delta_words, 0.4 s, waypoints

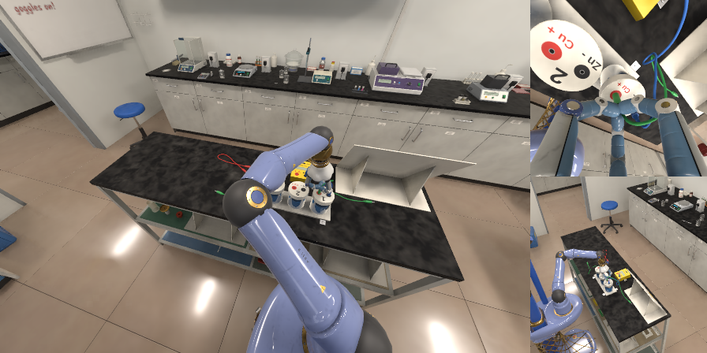R 225 559 455, 22 97 2, 97 -22 -3, 0, tips 0 -6 131, 9 3 132, -9 3 133. Base. Head 15 47. Camera 704, 0 73 68, 100 0 0

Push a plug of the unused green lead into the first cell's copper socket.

R left 3 up 6 tipaway 0 open 27t500485501i510508501m490508500 B500500500 E500500
